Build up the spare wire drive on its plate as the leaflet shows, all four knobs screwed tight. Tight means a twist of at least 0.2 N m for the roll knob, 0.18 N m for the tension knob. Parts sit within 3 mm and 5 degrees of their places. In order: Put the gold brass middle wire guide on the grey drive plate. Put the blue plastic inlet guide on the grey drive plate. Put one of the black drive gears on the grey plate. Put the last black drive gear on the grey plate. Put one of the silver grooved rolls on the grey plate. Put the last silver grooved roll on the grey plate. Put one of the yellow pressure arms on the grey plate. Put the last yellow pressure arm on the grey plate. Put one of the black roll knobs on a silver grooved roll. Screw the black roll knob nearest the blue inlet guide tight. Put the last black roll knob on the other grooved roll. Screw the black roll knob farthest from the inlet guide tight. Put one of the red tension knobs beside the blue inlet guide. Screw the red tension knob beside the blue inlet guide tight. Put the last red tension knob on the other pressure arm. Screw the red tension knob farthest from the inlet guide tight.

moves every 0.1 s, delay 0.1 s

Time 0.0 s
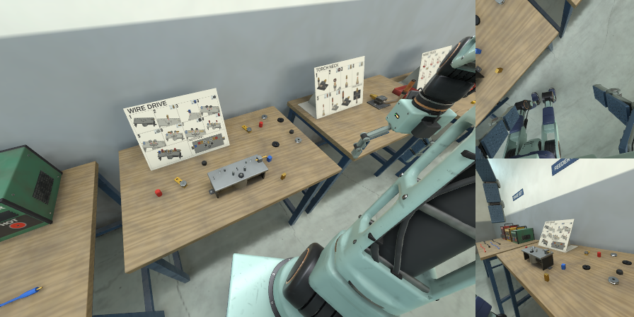C550 R610602338500600500600500490138e555504275

hold
B501499502
B504495507
B509489515
B514484522
B518480529
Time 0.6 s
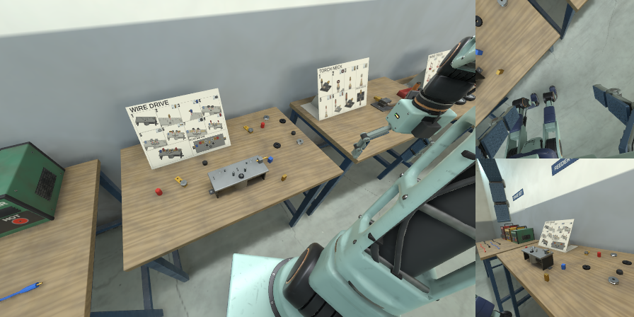C550 R610602338500600501600500490138e554504275

B522476535
B525472541
B527470544
B530468547
B532467550
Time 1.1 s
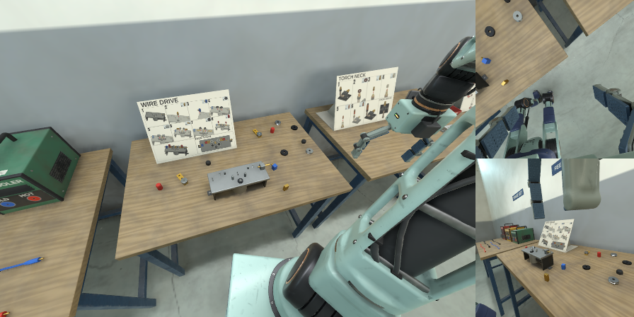C550 R610602338500600500600500490138e553504274

B532465551
B532465552
B532466550
B531467549
B528470545
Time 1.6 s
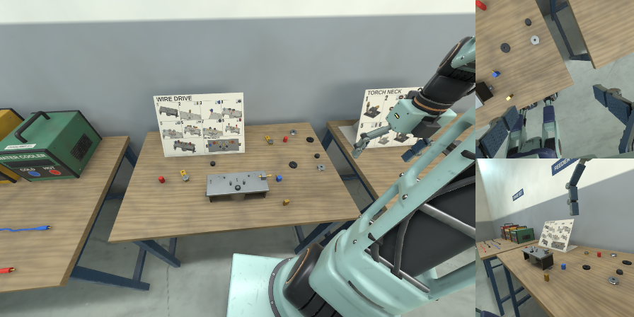C550 R610602338500600500600500490138e553504274

B525473541
B522476535
B518479529
B514484523
B510489517
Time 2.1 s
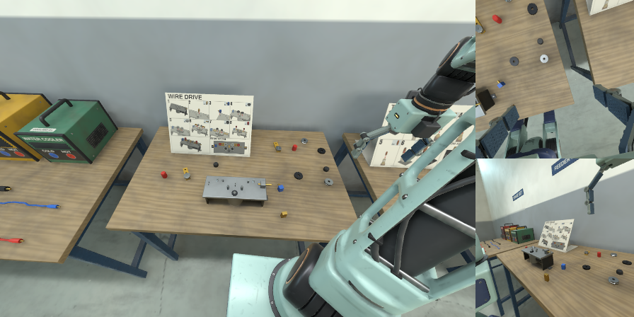C550 R610603338500600500600500490138e554504275

B505494509
hold
hold
hold
hold
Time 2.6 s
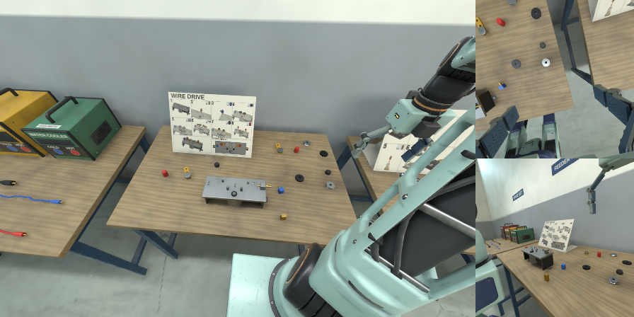C550 R610602338500600500600500490138e555504276

hold
R491506497499499500500
R479513493497497500500
R467520489496495500500
R459526486495494500500
R454529485494493501500
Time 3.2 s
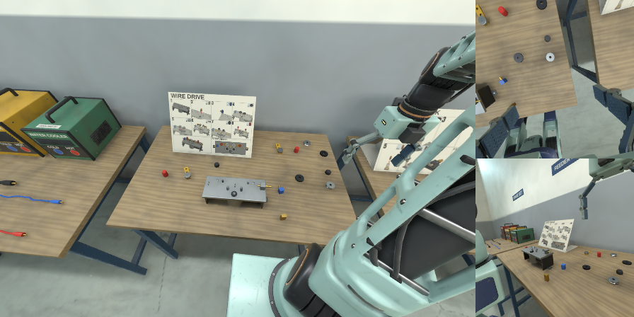C550 R601608335500600497600500494138e552504274

R453531485493493501500
R453531484494493500500
R452530484494493500500
R452529484494493500500
R453531485494493500500
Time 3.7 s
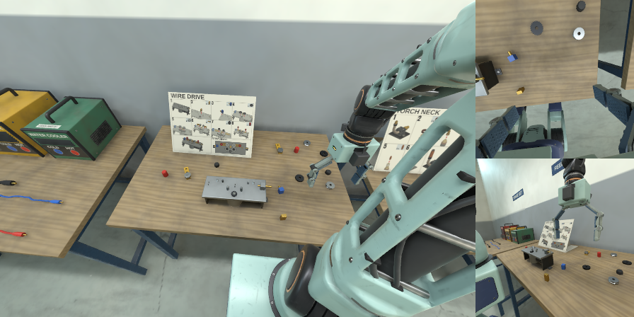C550 R576625327502599486600499508138e546503273

R454532485494493500500
R456533485494494500500
R461536487495495500500
R468537489496495500460
R480532493498497501460
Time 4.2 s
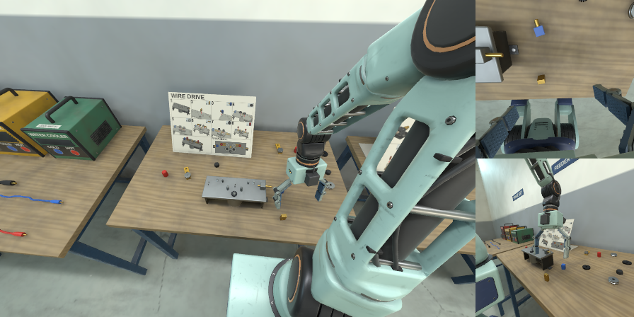C550 R551644319506597475598499520138e545506285

R492523498500499501460
R499512499500500501460
R500503500500500501460
R500499500501500500460
R500500500501500500460
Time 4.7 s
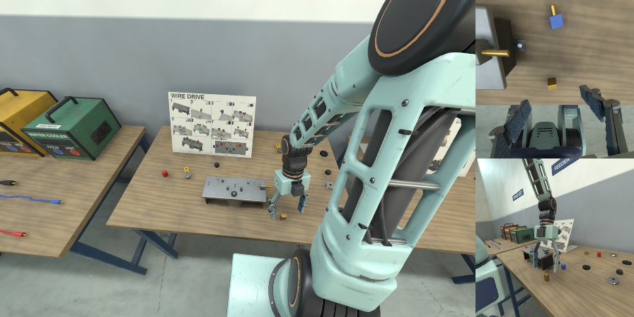C550 R546654317506596472597500523092e545510295

R500500500500500500463
hold
hold
hold
R499508501506506501500
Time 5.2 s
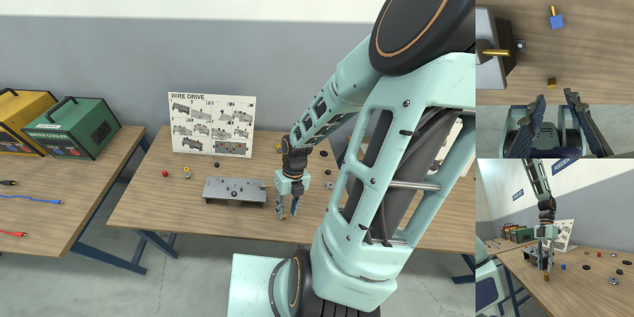C550 R546654317506596473597500523040e545510295

R499515502511511502500
R500518501510510502500
R499519501506506501500
R499519501
R500517500501501500460
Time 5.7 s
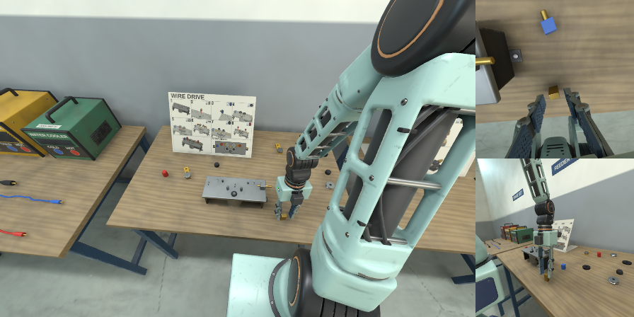C550 R545662318501599485600500510040e546511297

R500510500
hold
hold
hold
hold
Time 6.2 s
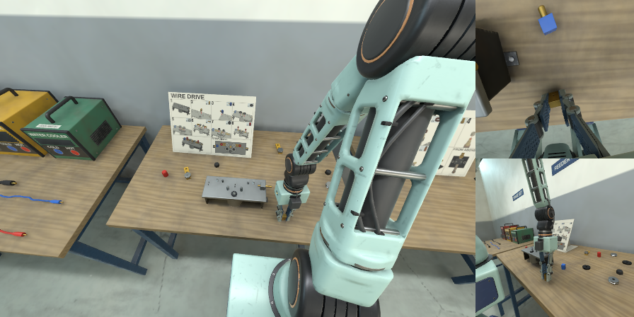C550 R545667318501599486600500509019e547514301

hold
hold
R500490500
R500479500
R499467501500499500500
R497456503500497500500
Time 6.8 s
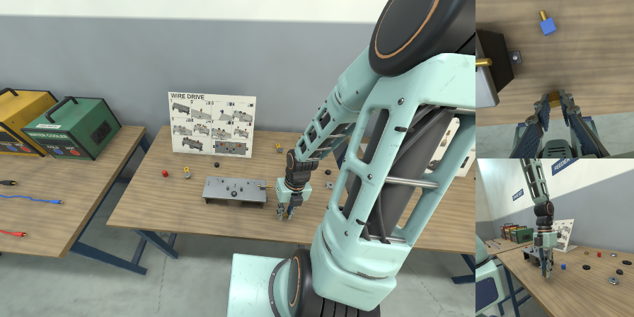C550 R545660318501599486600500509019e546511296

R491450505499492500500
R484450508499486500500
R474461514499478500500
R466473519499471501500
R463486521499468501500
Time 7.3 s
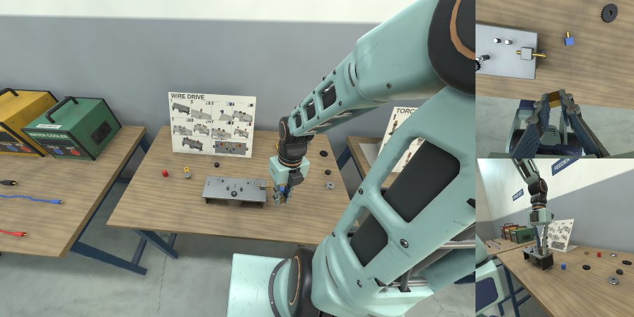C550 R536636323506599487593499536019e539502273

R462494521500467501500
R461496520500467501500
R462497519500468501500
R462497520500468501500
R462498521501468501500
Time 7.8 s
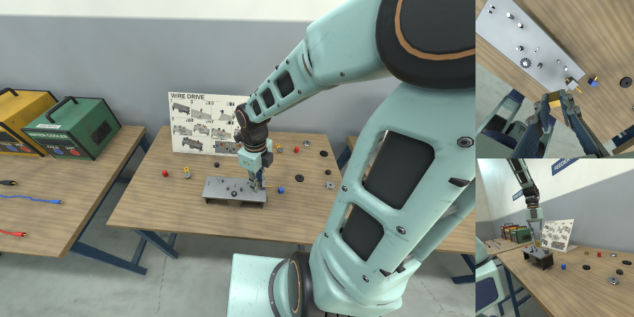C550 R515633334512599492555501584019e536504280

R464500519501470501500
R467503517501472501500
R477508512500481501500e498509520
R487512507500489501500e500508517
R495511503
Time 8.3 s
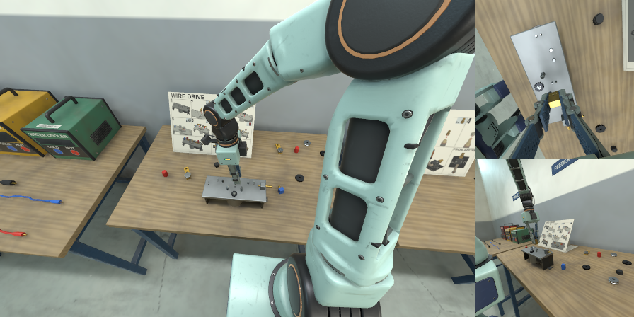C550 R499635342514599498510501599019e533508292

R498507500501499500500
R500505500
R501505500
hold
hold
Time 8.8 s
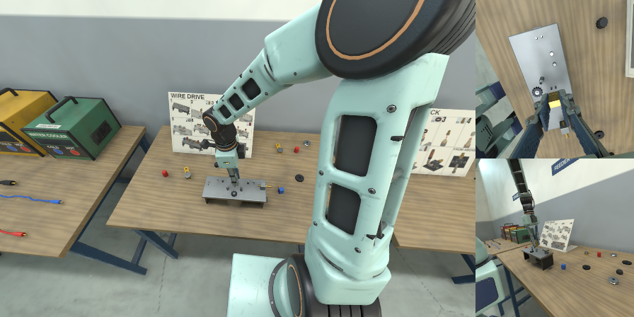C550 R498638343514599499508500600019e532510296

hold
R499501500
R498503500
R498505500500501500500
R498505500
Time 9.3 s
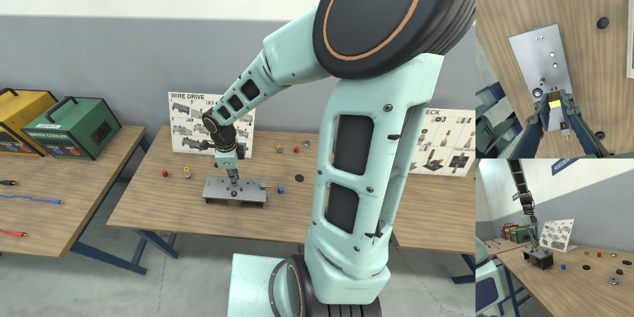C550 R497639343514599499508500600019e532510296

R499505500
R500505500
R500504500
R499503500
R499503500
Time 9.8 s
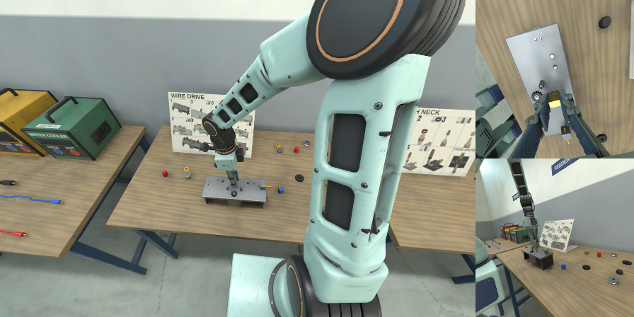C550 R497642343514599499509500600019e531511298

hold
R500502500
R500502500
R500503500
R500504500
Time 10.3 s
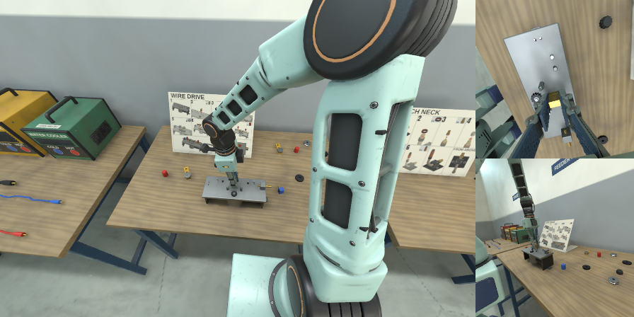C550 R497643343514599499509500600019e531512299

R500504500
R500503500
R500503500
R500503500
R500504500
R500505500
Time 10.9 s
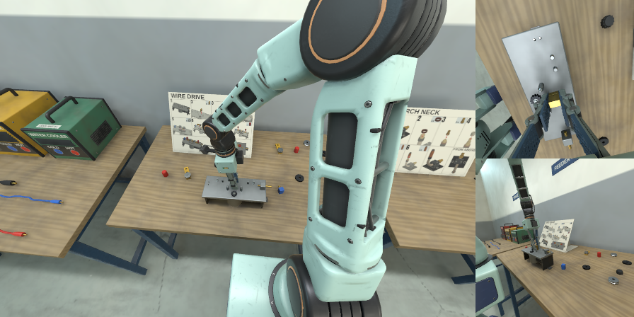C550 R497645343514599499509500600019e530513301

R500507500
R500508500
R500508500
R500507499
R500508499
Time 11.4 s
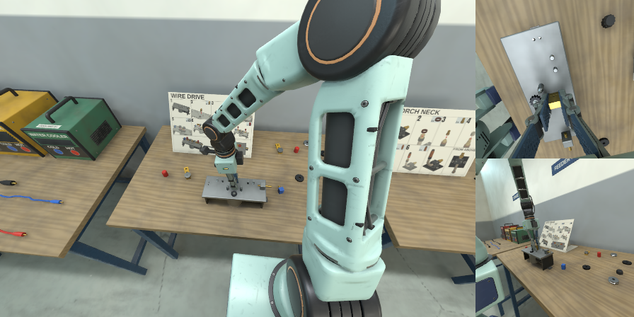C550 R497646343514599499509499600019e530513302

R500509499
R500507499
R500504499
R500500501500500500500
hold
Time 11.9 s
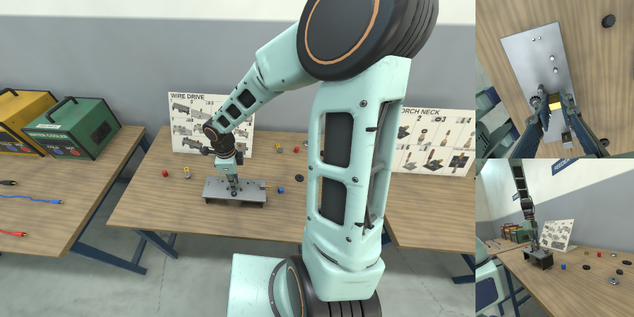C550 R497646343514599499509499600019e530513302

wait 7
R500499500
R500498500
hold
hold
R500500500
hold
hold
hold
R500499500500500500510
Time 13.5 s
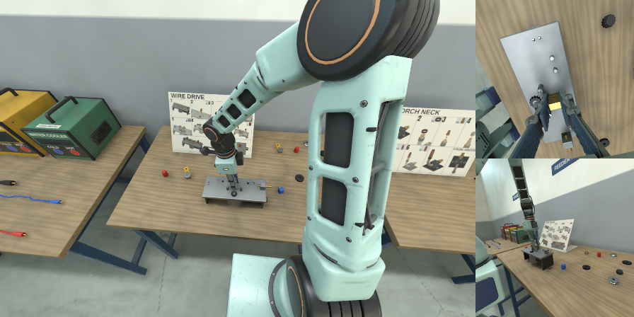C550 R497646343514599499509499600019e530513301

hold
R500498500
R500499500
hold
R500500500
R500496500
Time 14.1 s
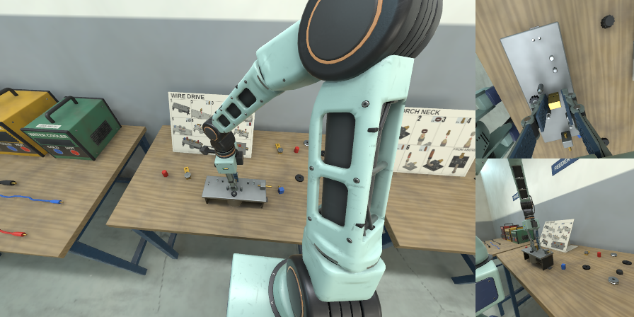C550 R497646343514599499509499600030e530513301

R502488500500501500500
R510481501500507501500
R524479502501517502500
R538482503501526502510
R544488505501531503500
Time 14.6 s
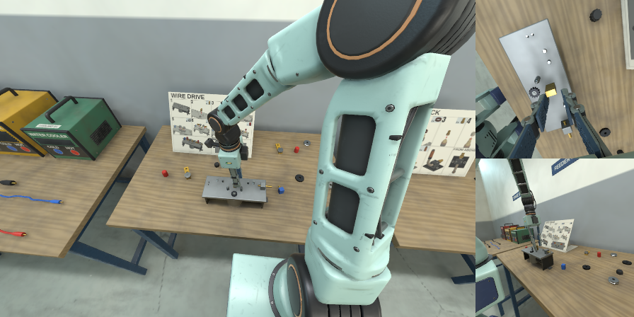C550 R502639343512599498522499598030e533509294

R546493504501533503500
R547496504502533503500
R546496504502533503500
R546497504503533502500
R545504505503532501500
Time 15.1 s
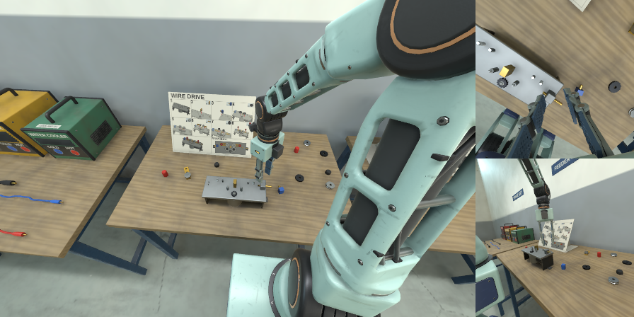C550 R527634346504600496575500567040e541506285

R543518505503530501500
R536532504502525501500
R522543502502516500500
R509544500501507499500
R502535500501502499500
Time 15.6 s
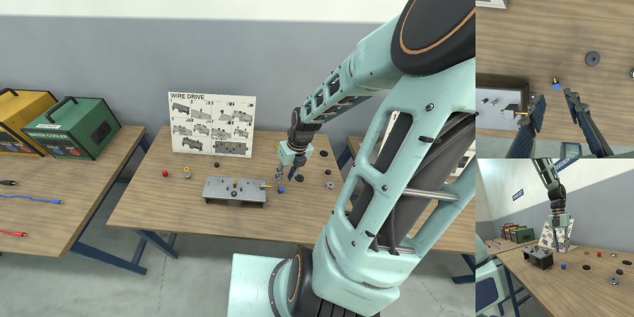C550 R547647348500600500597500523040e547509292

R501522500
R500509499
hold
R499500500
hold
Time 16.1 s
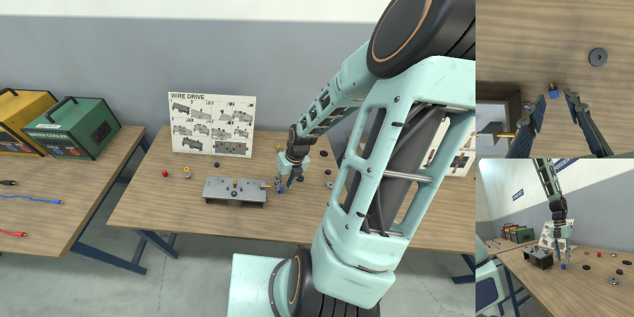C550 R549657348500600501598499521040e549513300

R500502500
R499507500500501500500
R499512501
R499514501
R499515500
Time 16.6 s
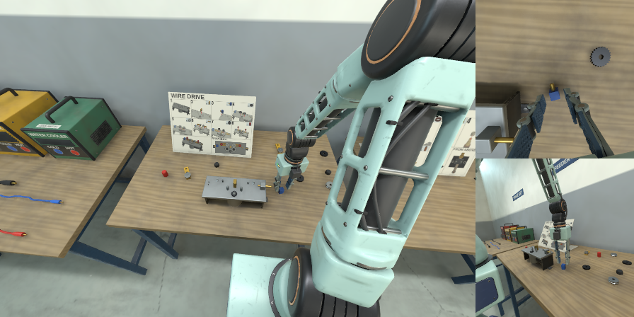C550 R548660348501600501598499520040e549515303

R500514500
R500511500
R500505500
hold
hold
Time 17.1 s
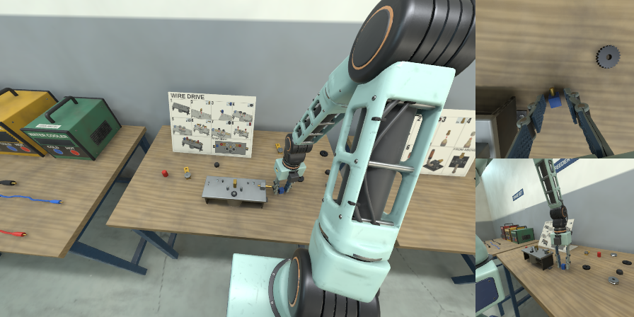C550 R548667348501600501598499520040e549519308

R500500500500500500460
hold
hold
hold
hold
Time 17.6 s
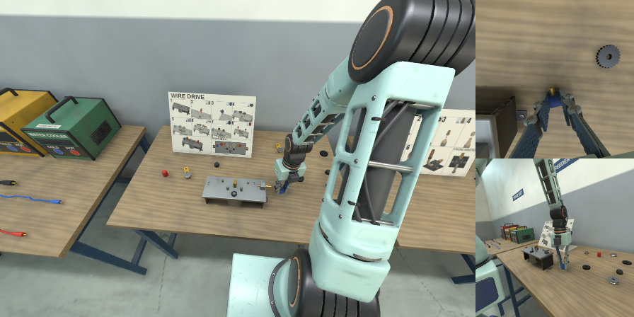C550 R548667348501600501598499520020e549519308

hold
hold
hold
R500488500
R499475500
R497460500500499500500
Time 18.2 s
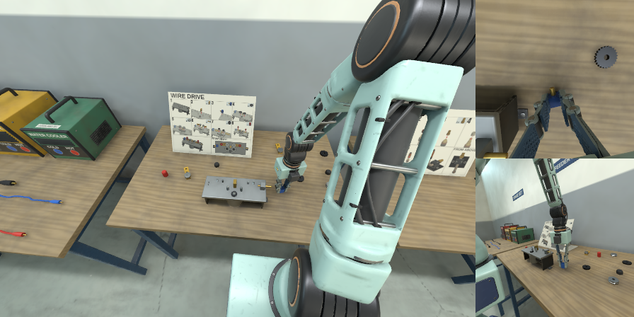C550 R548663348501600501598499520019e549517306

R493449500499496500500
R481446499499491500500
R468450499499485500500
R454465499499478500500
R443478499499473500500
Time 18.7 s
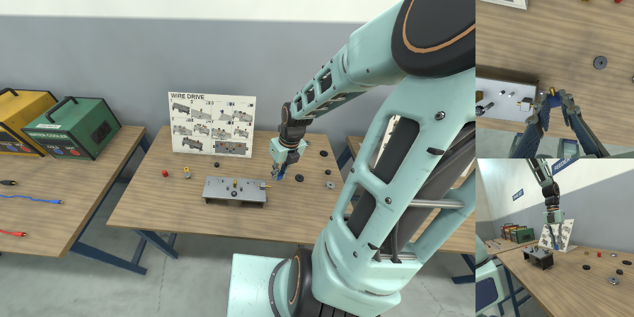C550 R537637348501600501593499537019e543506286

R439489498499471500500
R436493498499470501500
R437495498500470501500
R437495498500470501500
R436494497500470501500
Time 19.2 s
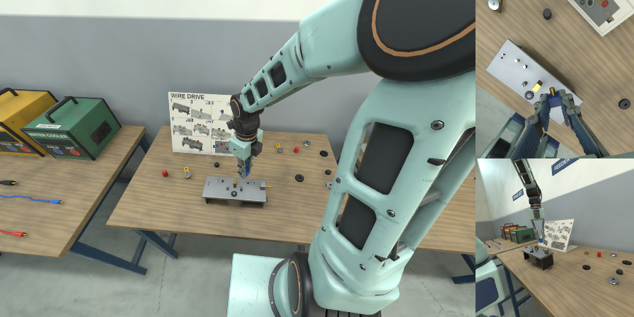C550 R503631346501600501559499581019e536506286

R436496498500470501500
R439503498500471501500
R448512498500475501500e486516530
R467518499500485501500e489515525
R486521500500494501500
